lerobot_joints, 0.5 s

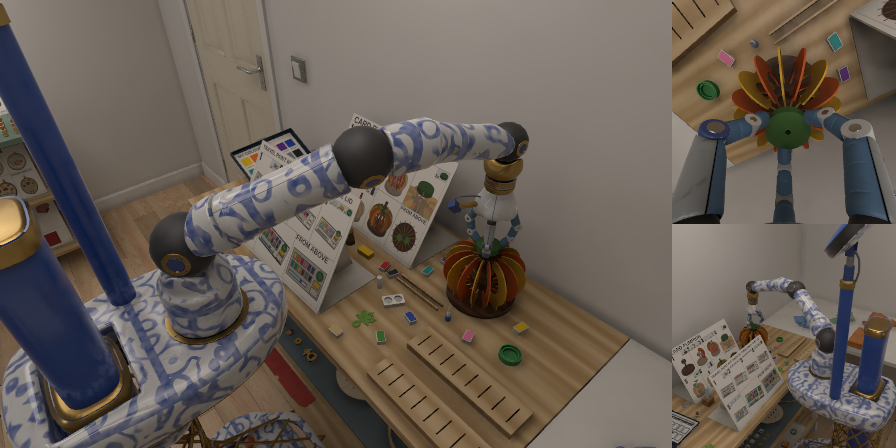R joints 36 61 38 56 -35 73 -34, 638 -209 166, 0 0 -100, 87 50 0, 45, tips 0 -27 146, 28 17 146, -28 17 146. Torso joints 590. Base. Camera -58 -645 821, 45 66 -60, 80 -60 -6
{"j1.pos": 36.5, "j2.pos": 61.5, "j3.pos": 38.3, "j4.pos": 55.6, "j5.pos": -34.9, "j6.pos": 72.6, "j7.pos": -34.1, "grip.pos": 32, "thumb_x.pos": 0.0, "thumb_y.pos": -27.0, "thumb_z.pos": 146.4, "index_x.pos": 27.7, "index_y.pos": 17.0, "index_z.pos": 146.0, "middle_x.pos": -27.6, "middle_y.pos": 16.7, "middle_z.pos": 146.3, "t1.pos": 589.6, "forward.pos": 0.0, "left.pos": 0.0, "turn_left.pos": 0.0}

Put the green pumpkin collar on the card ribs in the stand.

{"j1.pos": 36.4, "j2.pos": 62.2, "j3.pos": 38.0, "j4.pos": 55.9, "j5.pos": -35.0, "j6.pos": 71.5, "j7.pos": -34.0, "grip.pos": 21, "thumb_x.pos": 0.0, "thumb_y.pos": -16.4, "thumb_z.pos": 142.3, "index_x.pos": 8.8, "index_y.pos": 9.8, "index_z.pos": 139.0, "middle_x.pos": -8.9, "middle_y.pos": 10.0, "middle_z.pos": 140.2, "t1.pos": 589.6, "forward.pos": 0.0, "left.pos": 0.1, "turn_left.pos": 0.0}
